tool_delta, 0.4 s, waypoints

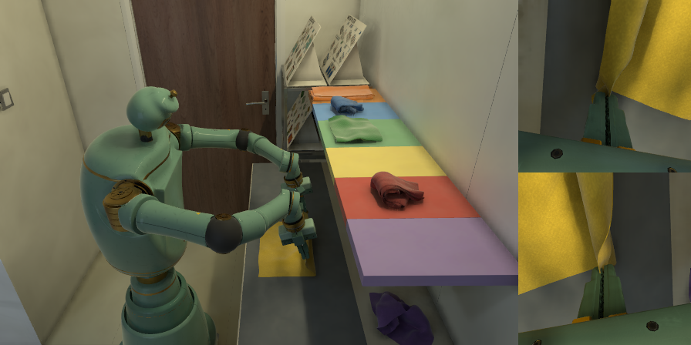R 122 838 948, 27 96 -1, 96 -27 -2, 2. L 141 837 1208, 27 96 0, -96 27 2, 2. Base. Camera 1767, -2 49 87, 100 3 0

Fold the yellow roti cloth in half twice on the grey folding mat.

R500500500500500500501 L500500501500500500501 B437500500
